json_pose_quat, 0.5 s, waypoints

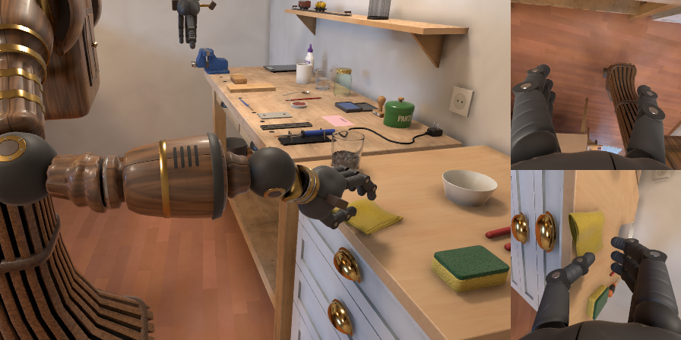R 629 -507 950, 80 32 -51, 48 19 86, 24, tips 0 -10 145, 23 31 147, 0 31 146, -23 31 147. L 435 370 1152, 0 0 -100, 0 -100 0, 126, tips 0 76 145, 23 -74 147, 0 -74 147, -23 -74 147. Camera 280 -1101 1315, 24 88 -41, 97 -25 1
{"right": {"position": [0.629, -0.507, 0.950], "rotation": [0.277, 0.487, 0.721, 0.408], "gripper": 0.024, "thumb": [0.000, -0.010, 0.145], "index": [0.023, 0.031, 0.147], "middle": [0.000, 0.031, 0.146], "ring": [-0.023, 0.031, 0.147]}, "left": {"position": [0.435, 0.370, 1.152], "rotation": [0.000, -1.000, 0.000, 0.001], "gripper": 0.126, "thumb": [0.000, 0.076, 0.145], "index": [0.023, -0.074, 0.147], "middle": [0.000, -0.074, 0.147], "ring": [-0.023, -0.074, 0.147]}}

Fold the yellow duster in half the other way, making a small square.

{"right": {"position": [0.640, -0.495, 0.977], "rotation": [0.230, 0.610, 0.709, 0.268], "index": [0.023, 0.030, 0.147]}}
